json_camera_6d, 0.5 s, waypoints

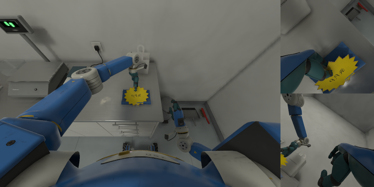R 187 64 576, -17 -64 75, -5 -76 -65, 28, tips 16 17 106, 16 77 108, 6 44 74. L -34 -28 707, 0 100 -3, 0 -3 -100, 0, tips 15 -40 124, 20 -51 125, 4 -52 126. Base. Head 0 55. Camera 1530, 0 -57 -82
{"right": {"position": [0.187, 0.064, 0.576], "rotation": [-0.985, 0.143, -0.097, -0.046, -0.759, -0.650], "gripper": 0.028, "thumb": [0.016, 0.017, 0.106], "index": [0.016, 0.077, 0.108], "middle": [0.006, 0.044, 0.074]}, "left": {"position": [-0.034, -0.028, 0.707], "rotation": [1.000, 0.000, -0.003, -0.003, -0.030, -1.000], "gripper": 0.000, "thumb": [0.015, -0.040, 0.124], "index": [0.020, -0.051, 0.125], "middle": [0.004, -0.052, 0.126]}, "base": [0.000, 0.000, 0.000], "head": [0.001, 0.962]}

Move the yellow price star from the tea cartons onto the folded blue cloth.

{"right": {"position": [0.187, 0.064, 0.576], "rotation": [-0.985, 0.144, -0.097, -0.046, -0.759, -0.650], "gripper": 0.029, "thumb": [0.016, 0.017, 0.106], "index": [0.016, 0.077, 0.107], "middle": [0.006, 0.044, 0.075]}, "left": {"position": [-0.034, -0.021, 0.721], "rotation": [1.000, 0.000, -0.002, -0.002, -0.029, -1.000], "gripper": 0.000, "thumb": [0.016, -0.049, 0.121], "index": [0.020, -0.044, 0.123], "middle": [0.005, -0.048, 0.124]}, "base": [0.000, 0.000, 0.000], "head": [0.001, 0.962]}
